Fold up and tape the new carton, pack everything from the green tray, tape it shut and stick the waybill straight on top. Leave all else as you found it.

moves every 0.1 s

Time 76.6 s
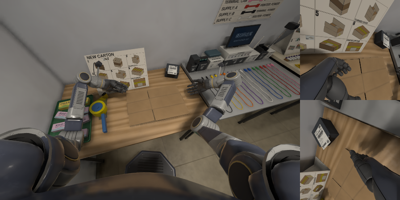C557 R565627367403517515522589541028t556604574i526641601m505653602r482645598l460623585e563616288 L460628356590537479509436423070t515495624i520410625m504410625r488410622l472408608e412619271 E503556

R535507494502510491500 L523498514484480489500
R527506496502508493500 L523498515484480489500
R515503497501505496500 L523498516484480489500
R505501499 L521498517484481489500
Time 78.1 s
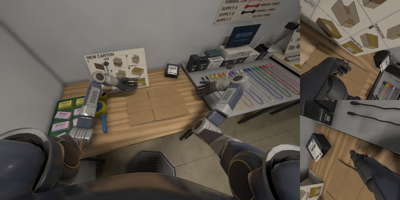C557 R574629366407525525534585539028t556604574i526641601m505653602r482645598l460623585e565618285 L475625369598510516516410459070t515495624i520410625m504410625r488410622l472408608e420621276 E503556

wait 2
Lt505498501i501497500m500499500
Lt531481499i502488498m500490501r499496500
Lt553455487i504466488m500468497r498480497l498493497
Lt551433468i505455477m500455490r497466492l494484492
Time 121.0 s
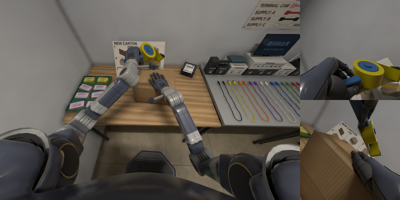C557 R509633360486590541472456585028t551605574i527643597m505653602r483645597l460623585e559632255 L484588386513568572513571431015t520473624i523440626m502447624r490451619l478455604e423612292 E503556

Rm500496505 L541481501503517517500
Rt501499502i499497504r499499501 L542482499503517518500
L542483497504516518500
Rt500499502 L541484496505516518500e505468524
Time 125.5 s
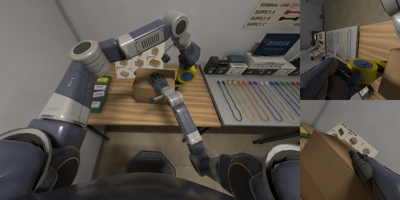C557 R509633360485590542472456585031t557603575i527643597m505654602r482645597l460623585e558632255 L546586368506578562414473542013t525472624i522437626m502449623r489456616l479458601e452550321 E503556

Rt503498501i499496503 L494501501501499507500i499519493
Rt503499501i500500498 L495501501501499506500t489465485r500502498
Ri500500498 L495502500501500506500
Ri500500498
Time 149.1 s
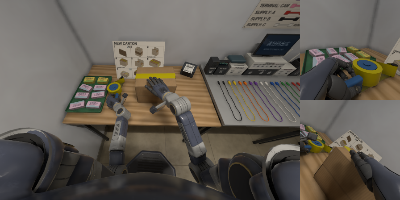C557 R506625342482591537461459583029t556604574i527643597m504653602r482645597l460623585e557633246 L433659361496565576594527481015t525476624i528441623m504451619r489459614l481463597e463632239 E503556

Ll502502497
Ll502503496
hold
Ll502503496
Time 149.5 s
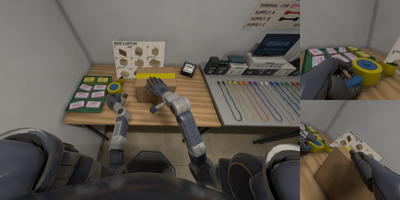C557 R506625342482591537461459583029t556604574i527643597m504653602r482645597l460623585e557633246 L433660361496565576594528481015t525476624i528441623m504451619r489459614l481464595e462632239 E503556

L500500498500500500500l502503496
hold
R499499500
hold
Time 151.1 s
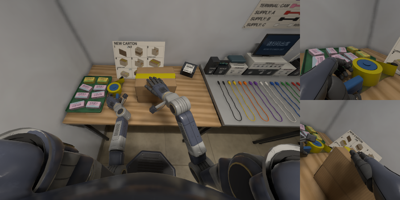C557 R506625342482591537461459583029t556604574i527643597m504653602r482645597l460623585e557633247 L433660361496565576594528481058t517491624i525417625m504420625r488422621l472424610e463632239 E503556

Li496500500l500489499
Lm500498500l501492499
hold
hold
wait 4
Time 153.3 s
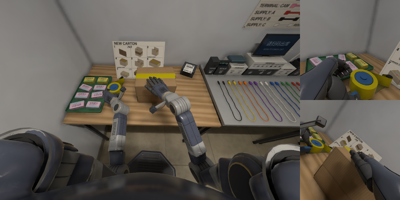C556 R506625342482591537461459583029t556604574i527643597m504653602r482645597l460623585e557633247 L433644361496565576594528481058t515490624i521417625m504417625r488417621l473414609e465631239 E503556

hold
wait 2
Lt508495501i500494500m500498501
Lt535476497i501478496m500484502r499493501l499498500
Lt552453483i503457486m500462498r498477499l496489497
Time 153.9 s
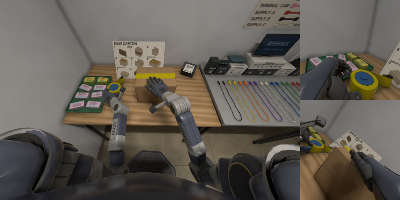C556 R506625342482591537461459583029t556604574i527643597m504653602r482645597l460623585e557633247 L432644361496565576594528481058t527484625i522409625m504413626r488415621l472414609e465631239 E503556

Lt545434465i504454478m500445486r496456490l492479491
Lt510429454i504464477m501448476r496454482l490472483
Lt486447464r497464479l492476482
Lt488474480i501491491
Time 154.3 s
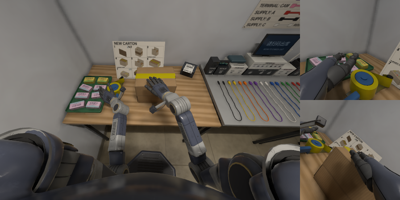C557 R506625342482591537461459583029t556604574i527643597m504653602r482645597l460623585e557633247 L432644361496565576594528481035t566406581i526361601m504351606r483364606l462385594e465631239 E503556

Lt494491492m500495495r499491491
Lt496497498m500498498l499496495
R502495500498500505500 L499496503504503499500t495498501
R505489501495500511500 L498490509509506498500t496499501
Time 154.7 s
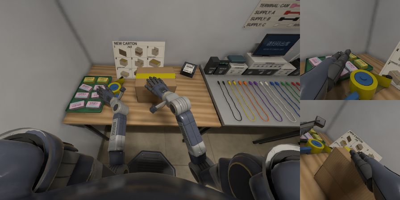C556 R506624343480591535462459583029t556604574i527643597m504653602r482644597l460623585e557633247 L432644362498563578594528480029t557396574i526357597m504347602r482355597l460378586e464631239 E503556

R509483503493501516500 L497484515515510496500
R512479504491501520500 L496480519519513494500t501500500
R516476506489500523500 L496476519520514493500t500500501
R518476507488499523500 L498475518520515493500
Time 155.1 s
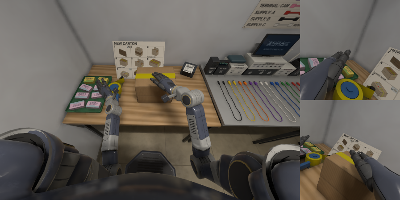C556 R510615344454586523474462589029t556604574i527643597m504653602r482645597l460623585e559632253 L432635371517541590592527470029t557396574i526357597m504347602r482355597l460377585e456633240 E503556

R517480506489499519500 L500479514517514494500t501500500
R513485504491500514500 L501485509512511495500t500500499
R510488503493500511500e510496511 L501488506508509495500
R510489504494500510500 L501487505508509495500t497499500e469497505
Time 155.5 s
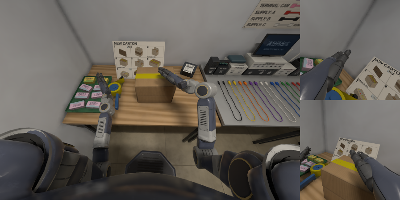C557 R516608346435575511482470594029t556604574i527643597m504653602r482645597l460623585e563630260 L433627376536521591587527459030t557397574i526357597m504347602r482355597l460377585e444633242 E503556

R513488506492500511500 L504485507508511495500t494498501e452493508
R518484509488500513500 L507483511507515493500t498499501e427483514
R522482511486500515500 L510482512505519491500e419472522
R524483514483500516500 L514484511498521489500e438471523
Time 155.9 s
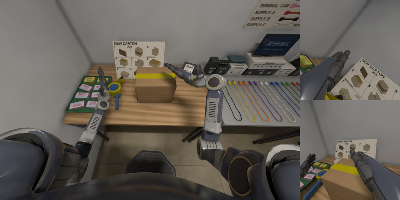C557 R523601350421562499486483598029t556604574i527643597m504653602r482645597l460623585e568627267 L436620380557507582579524443029t555396575i526357597m504347602r482355597l460377585e416626248 E503556

R526485516481501514500 L517487510491520489500t503501500e463477522
R526487516480502511500 L519489508486516490500t501500500
R524490515480503509500 L517495505483513491500
R523494516479504507500 L516502502480510491500
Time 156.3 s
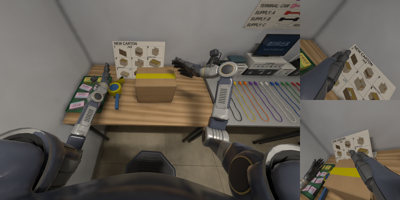C557 R533595357411544485489512599029t556604574i527643597m504653602r482645597l460623585e574620278 L445616384577511563563499422030t557397575i526357597m504347602r482355597l460377585e414624254 E503556

R521497518478506505500 L514502502477507492500
R517500518476507503500 L514503501475505492500t499499500
R513503517476508501500 L515501500474503492500
R510505516476509499500 L515500498474501492500e485484528
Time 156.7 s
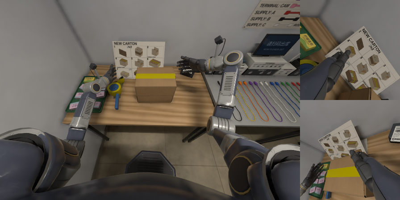C557 R541595365408533481498546589029t556604574i527643597m504653602r482645597l460623585e579611288 L452618384584521550554462425029t556396575i526357597m504347602r482355597l460377585e413622264 E503556

R507507515476510497500 L515499498474500492500e485480529
R504510513477511496500 L516499497474500493500e488478531
R500512511477512495500 L517498495474500493500e491477533
R497514510478513494500 L517498494474500494500e493476534
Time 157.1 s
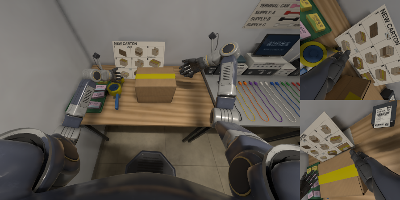C557 R542599372406531484514574565029t556604574i527643597m504653602r482645597l460623585e580603294 L459618383587529540548430447029t555396574i526357597m504347602r482355597l460377585e407613276 E503556

R494515509479513494500 L518497494473500495500
R490518507479514494500 L520495494473501497500
R487520506479514493500 L524495494474502498500
R483522505480514492500 L529497495475504500500
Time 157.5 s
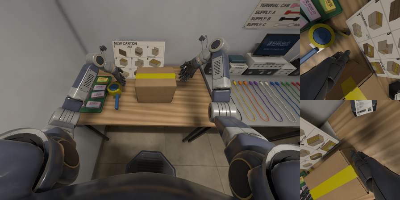C557 R538607376407537493533589533029t556604574i527643597m504653602r482645597l460623585e576599299 L468616380589537526543412480029t555396574i526357597m504347602r482355597l460377585e408602292 E503556

R481523505481514492500 L535500496476507503500
R481523503484512493500 L536502497481509504500e527470536
R483519501488510494500 L533505498488510504500
R488512499492506496500 L521505498494507503500
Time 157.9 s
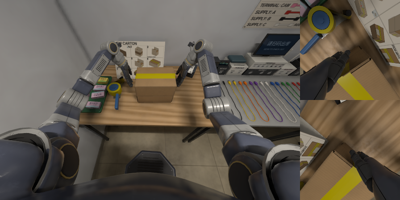C557 R530618378411546500546589504029t556604574i527643597m504653602r482645597l460623585e570596303 L483618378589546503546411501029t555396574i526357597m504347602r482355597l460377585e419590307 E503556

R495504498 L508502498
hold
hold
R503499490
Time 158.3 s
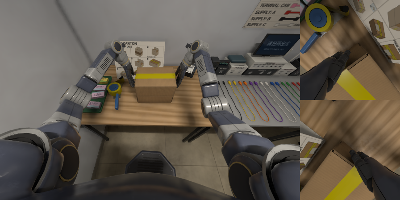C557 R529619378412547500547588500029t556604574i527643597m504653602r482645597l460623585e569596304 L485619378588547500547412501029t555396574i526357597m504347602r482355597l460377585e421589308 E503556

R505499482
R505498481
R504498484
R502499490
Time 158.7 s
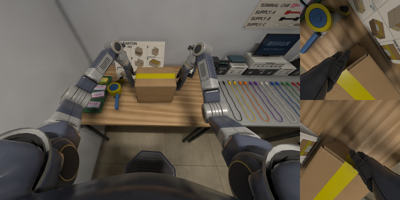C557 R531619371412547500547588500029t556604574i527643597m504653602r482645597l460623585e571602299 L485619378588547500547412501029t555396574i526357597m504347602r482355597l460377585e421589308 E503556

hold
hold
L500499499
R499499500
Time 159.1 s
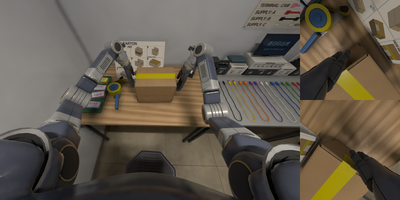C557 R531619370412547500547588500029t556604574i527643597m504653602r482645597l460623585e571602299 L485619378588547500547412501029t555396574i526357597m504347602r482355597l460377585e421589308 E503556

R498499510
R496499519 L501499498500499500500
R496499518500499500500 L501500499
R496499512 L501500499
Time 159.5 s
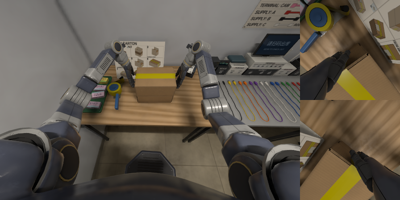C557 R530619377412547499547588500029t556604574i527643597m504653602r482645597l460623585e569596303 L485619378588547501547412501029t555396574i526357597m504347602r482355597l460377585e421589308 E503556

R493499506 L506499499
R488499501 L511498498
R488499498e497498502 L512499499
R490499498501500500500 L509498498502500500500
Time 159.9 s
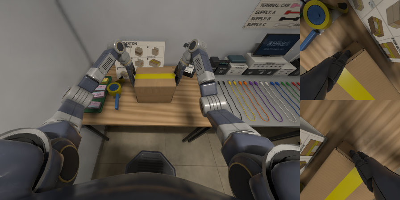C557 R526619379412547499547588500029t556604574i527643596m504654601r482645597l460623585e567595304 L488619378588547501547412502029t555396574i526357596m504346601r482355597l460377585e423589309 E503556

R494494495507500500500i500499501 L506492495507500500500i501500500r500501501
R495488491513500501500t500499502r500499501 L505486492512501499500
R496484487516500501500i500500501m500499501 L505484489516502499500i501500501l500501501
R496484486518500501500t499499503r500499502 L505484487519502499500m500501502r500501502e484513485
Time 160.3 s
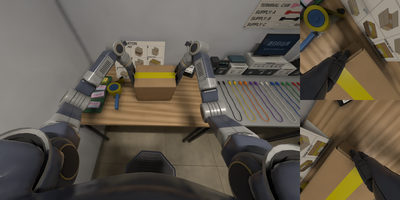C557 R525614376412547508548587514029t556605573i527644596m504654601r482645597l460623585e569602299 L489615376588547508548413488029t555395573i527356596m504346601r482354596l460376584e418592305 E503556

R496487486520499501500t500498503i500499502r500500501 L505486486520502499500t501501502i500501502r500502503e484515482
R495491486521499501500i500499501m500499501r500499502 L504490486521502498500m500502502l500501502e486519478
R495496485522499501500t501498503i500499501r500499501 L504496486523502498500t501502502i500500501m500501501
R495500484524499500500t500498503m500499501r500500499 L504501485524502498500t502502502r501502502
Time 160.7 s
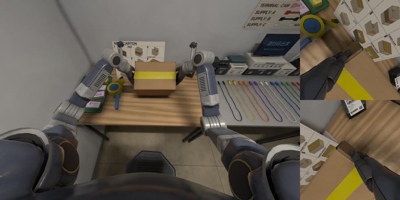C557 R525610372412542523548578539029t555604574i527644597m504653602r482645598l460623585e571614287 L489611372588543522548422460029t555395574i527356596m504346601r482355597l460377585e411601295 E503556

R495505484525499500500i500499501m500499502r500500499 L505505486524502498500t501502502m500502501l500502502
R494510485524499501500t500498502r500500501 L505509486524503499500t502502502i500501501m500501501r501502502l500503503e500533460
R494515486524499500500m500499501r500500501 L505514487525503499500i500500499e504534453
R494518487525499500500t500499502m500499501 L505518488525503498500i500501500m500501501l500501500e512536447
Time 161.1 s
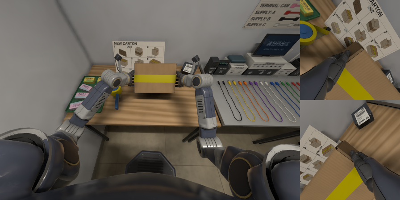C557 R525614367413531537549559565029t554604574i527644596m504654602r482645597l460623585e566628266 L488615368588532534547441434029t555396574i527357598m504347602r483356598l460378586e411615277 E503556

R493522488525499500500 L505521488525503498500i500499499m500500501l500500499e519534444
R492525488524500500500t501499502r500498502 L505524489524503498500m500500499l500499499e522527446
R493528489522500499500 L506526490522502499500i500499498r500500501l500501501e518517455
R494530491521499499500t502498502r501498501 L507527491521502499500i500500498m500499498l500501501e509508469
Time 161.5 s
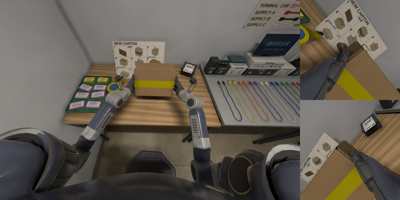C556 R525624363414517547550532580029t554604574i527644596m504654601r482645597l460623585e557633243 L488625365589518542545467417029t555396574i527356597m504347603r483355598l460378585e419627254 E503556

R494529493517499499500i500498502r501499500 L507526493518503499500m500499499l500499500
R494525494513499499500t502498503m501498502 L507523494513503499500i500500499r499500500l500500501
R494523495512499499500r500499501 L506520495511502499500i500499498m500499499r500501501l500499500
R494522496511498499500 L506520495511502500500i500499498m500498497r500501500
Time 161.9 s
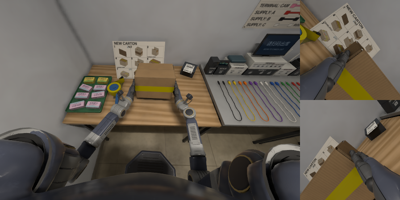C557 R525634361414506551551513585029t556604575i526643597m504653602r483645597l460623585e553633235 L488635364590507544544486412029t555396574i527357598m504346602r482355598l460377585e419627248 E503556

R494522496510498499500t502497503i501499502r500500501 L506520495512502500500i500499497r500501500
R494521496511499499500t502498502r500499502 L506520495511502500500t501502502i500499497r500500499
R494514497508499499500r500501500 L506514496507502500500i501499496r500501501l500500499
R495505499i500497502 Lt501501502i501498495
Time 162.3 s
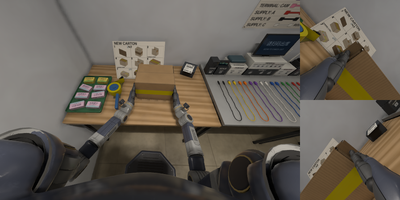C557 R525642360415499552552501585030t557603575i528643597m505653602r483645598l460623585e553633235 L488642363590500544544499410030t555396574i527356597m504346602r482355597l460377585e419627250 E503556

Rt500499502i499497503 Lt503502502i500497495m500499499
Rt500499502i499498502r500499500 L506501497500502500500i500500501m500498497
Ri499499500m499500501 Lt500501502
Rt500498503 Lt499501502m500498497
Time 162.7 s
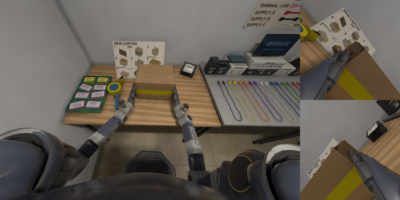C556 R525642361415499552552500585030t558603574i527643597m505653602r483644598l460623585e553633235 L488642363590500544544500410031t558397574i527355595m504346602r483355597l461377586e418627251 E503556

Ri499500500 Lt498500502m500499499l499500498
R500501498t499499502i499498502 L501501498l498500497
R506500498t498500502m499500500 L495501498t497500502l498499497
R509500502495498500500t497500501i500501500m500502498 L491502503495499501500t497500502m500498497l498498495
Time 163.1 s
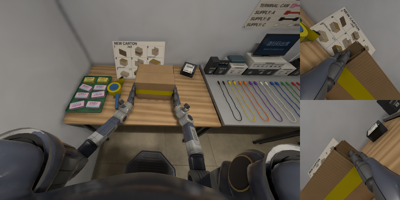C556 R526643360414499551551500586030t557602576i526641598m504653603r483644597l460623585e553633235 L487643363590500543543500410031t557397576i527356596m504346601r483356598l459378585e417626251 E503556

R510498508489498501500t498501500i500502499m500502497 L489502508489497502500t498499500r500499500l500499500
R510498511484498501500t501501499 L490501511485495503500t500499499m500499498l501501502
R510498513482498501500t500501498 L491501513483495503500
R510498514481497502500m500501498 L492500514481495503500t502500499r500499499
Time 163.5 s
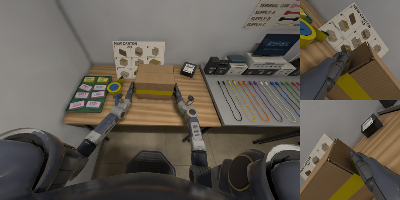C556 R530642365412508547548520586030t556603575i526643597m504652604r483645597l460623585e556633240 L482644368587513547549482414030t555396575i527356596m504347603r482355598l460377585e418627251 E503556

R510497515478497502500t499501499i500500499 L492499515478494503500m500498497r500499498
R509497515475497502500 L492498515476495502500t501500499m500498498e508500523
R508496515474498502500 L495496514475496500500t499499500e491489537
R507495515474498502500 L497492515475497499500r500499498
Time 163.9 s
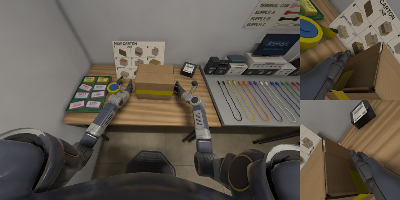C557 R533642372410521538543551575028t556604574i526643597m504651605r483645597l460623585e563631254 L479644375584531545554455429030t556396574i527356596m504346602r483356599l460378585e420626261 E503556

R505493515475498502500e526483545 L499488515475499498500m500498497
R505491515475498502500 L501485515475502497500
R505489516475499501500 L503483514475505497500t501500500
R502488516475500500500 L503482511475507497500t500500499r499498497
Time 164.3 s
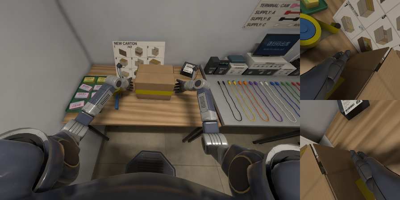C557 R535639378408531525540576551028t555604574i526643596m504651605r483645597l460623585e573622274 L479639381586541529550429451030t556396575i527356596m504347603r483357600l460378585e413613283 E503556

R500487513475501499500 L503483509476507497500t501500500m500498497
R496486509475502498500 L504486507476506498500t497499500
R491488503476502496500 L507490504475504500500t494498500m500498497
R488490498477501496500 L510493502476502501500t497499500m500498498r500497496e524465536
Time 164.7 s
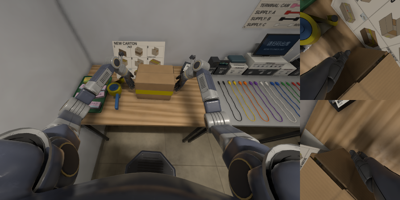C557 R534634382410541514543588517028t555604574i526643596m504651605r483645597l460623585e574607293 L482633383589545505545413478029t555396574i527356596m504348604r482358601l460378585e418597302 E503556

R487491495481501497500 L512496500480500502500t501500500
R487493495486500498500 L512498498486499503500m500498497
R487496497493499499500 L512498497493499502500m500497496
R488498499 L511499498
